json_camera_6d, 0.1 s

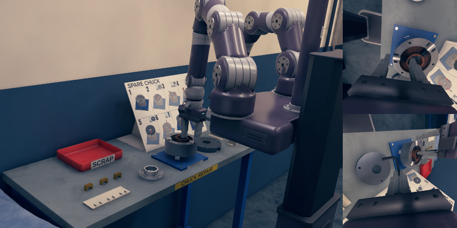R 159 11 1560, -52 80 -30, -42 -54 -73, 5. L 74 88 1413, -7 95 30, -74 -25 62, 53. Base. Camera 616, 7 -95 -30
{"right": {"position": [0.159, 0.011, 1.560], "rotation": [0.741, 0.254, -0.622, -0.423, -0.543, -0.725], "gripper": 0.005}, "left": {"position": [0.074, 0.088, 1.413], "rotation": [-0.667, 0.177, -0.723, -0.741, -0.252, 0.622], "gripper": 0.053}, "base": [0.000, 0.000, 0.000]}

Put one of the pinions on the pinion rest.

{"right": {"position": [0.160, 0.011, 1.560], "rotation": [0.741, 0.253, -0.622, -0.423, -0.543, -0.725], "gripper": 0.000}, "left": {"position": [0.075, 0.092, 1.414], "rotation": [-0.661, 0.179, -0.729, -0.747, -0.249, 0.616], "gripper": 0.047}, "base": [0.000, 0.000, 0.000]}
